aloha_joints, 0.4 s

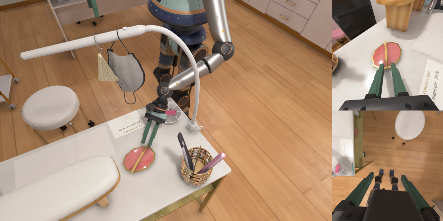R joints 92 4 -73 73 87 -107 69, 459 17 366, 0 0 -100, 0 -100 0, 80. L joints 2 46 -19 79 -3 -40 -108, 483 530 33, 63 44 -64, 58 -82 1, 20. Torso joints 440. Camera 613 932 793, -29 -53 -79, -87 49 0
[0.034, 0.802, -0.334, 1.378, -0.052, -0.701, -1.894, 0.25, 1.609, 0.066, -1.283, 1.281, 1.523, -1.860, 1.213, 1.00, 0.440]

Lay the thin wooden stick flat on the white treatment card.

[-0.135, 0.844, -0.204, 1.636, -0.007, -0.881, -1.803, 0.40, 1.607, 0.067, -1.283, 1.282, 1.522, -1.859, 1.214, 1.00, 0.441]
